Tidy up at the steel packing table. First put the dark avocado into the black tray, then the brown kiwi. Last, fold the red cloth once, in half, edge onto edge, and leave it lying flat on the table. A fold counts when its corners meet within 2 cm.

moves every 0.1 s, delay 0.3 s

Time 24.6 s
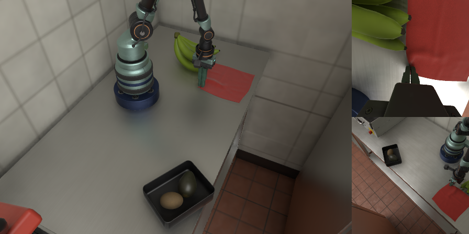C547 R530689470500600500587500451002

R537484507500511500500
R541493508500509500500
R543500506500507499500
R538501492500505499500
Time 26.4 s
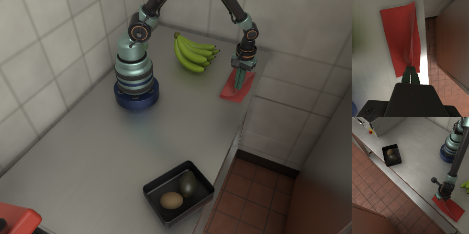C547 R562680455500600500577500437002

R502517496500493499524
R501510498500495500500
R500503499
hold
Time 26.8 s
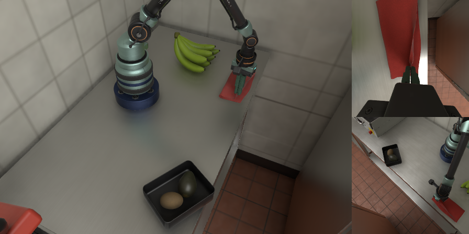C547 R562687452500600500583500444002

R500500500
hold
R501500500
R505498496500497500500
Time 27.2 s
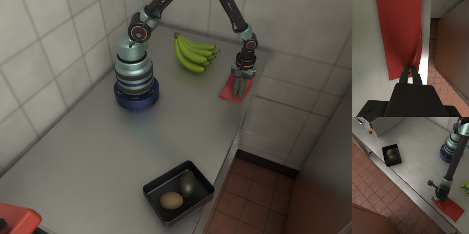C547 R562688452500600500584500445026

R509496492500494500500
R513498488500494500500
R514501487500495500500
R512506489500497500500
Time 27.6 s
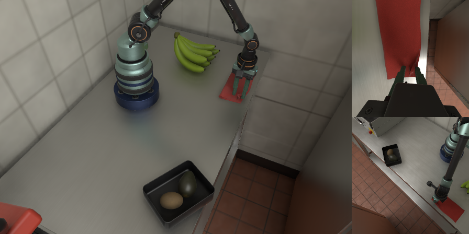C547 R564687450500600500586500449026

R508509492500498500500
R504506496
R502502499
hold
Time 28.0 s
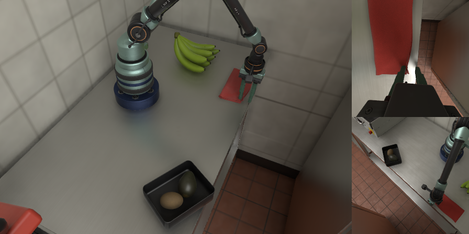C547 R569689446499600500589501454026

hold
R499489500
R498475500500500499540
R495463499500500500540
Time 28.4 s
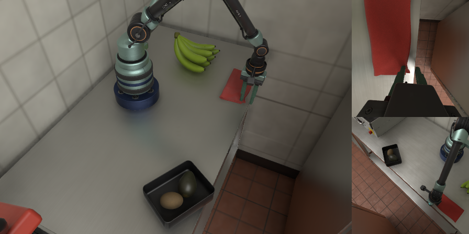C547 R570690445499600500589501454026

R490456497500500500540
R484454496500500500527
R482457496
R484467497
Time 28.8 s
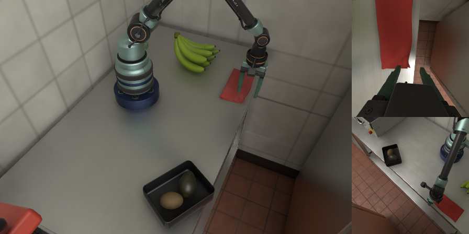C547 R567675445500600500589500454066

R489478498
R494488499
hold
hold
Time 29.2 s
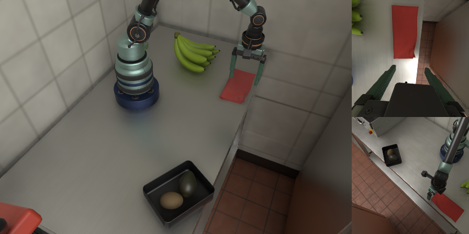C547 R561660443501600500589499454080

R500500500
hold
hold
hold
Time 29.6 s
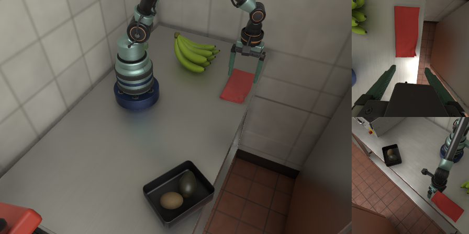C547 R560659443500600500589500454080

hold
hold
hold
hold
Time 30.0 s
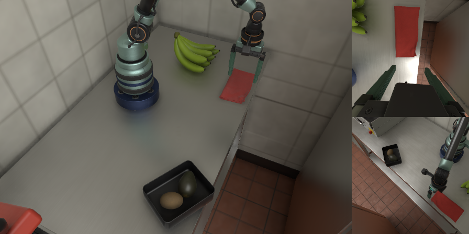C547 R560659443500600500589500454080

hold
hold
hold
hold
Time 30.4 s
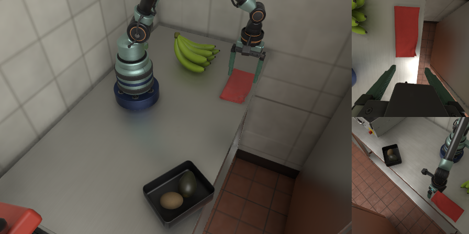C547 R560659443500600500589500454080

done
